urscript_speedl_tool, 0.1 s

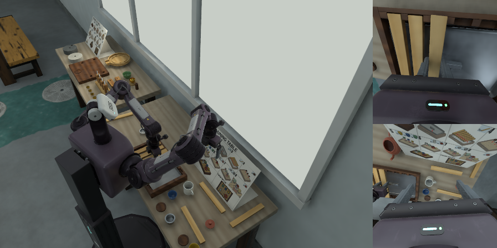R 108 1125 986, 0 100 0, 75 0 -67, 110. L -217 1380 1164, -9 99 14, 52 16 -84, 29. Base. Camera 1440, -1 69 73, 100 1 0

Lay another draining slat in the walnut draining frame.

speedl(in_tool([0.000, 0.000, 0.000, 0.00, 0.00, 0.00]), a=5) # right
rq_move(0) # right
speedl(in_tool([-0.001, -0.005, 0.022, -0.47, 0.02, 0.00]), a=5) # left
rq_move(255) # left
set_base([0.000, 0.000, 0.00])
